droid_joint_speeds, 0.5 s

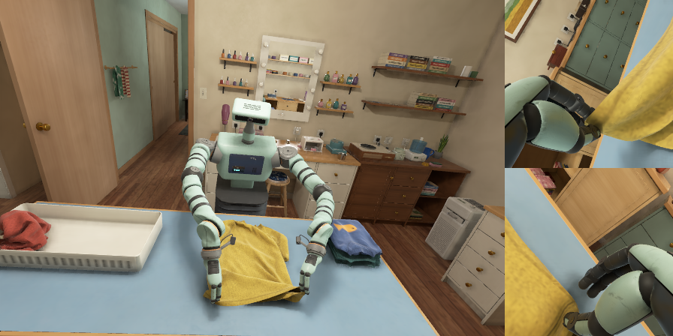R joints 99 28 -89 35 100 -52 40, 769 -114 840, 0 0 -100, 99 15 0, 28, tips 13 19 104, 18 60 105, 4 60 105. L joints 79 43 -52 58 78 -41 1, 777 179 868, 38 0 -93, -76 57 -31, 0, tips 11 -42 102, 19 -47 105, 3 -43 104. Torso joints 161. Base. Camera 1271 -109 1514, -91 12 -41, 8 99 11

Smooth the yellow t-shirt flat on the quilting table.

[-0.07, -0.08, 0.02, -0.13, -0.02, 0.06, -0.09, 0.65, 0.000, 0.000, 0.000, 0.000, 0.000, 0.000, 0.000, 0.000, 0.000, 0.00, 0.00, 0.00, 0.00, 0.00, 0.00, 0.00, 1.00, 0.000, 0.000, 0.000, 0.000, 0.000, 0.000, 0.000, 0.000, 0.000, 0.000, 0.000, 0.000, 0.000]
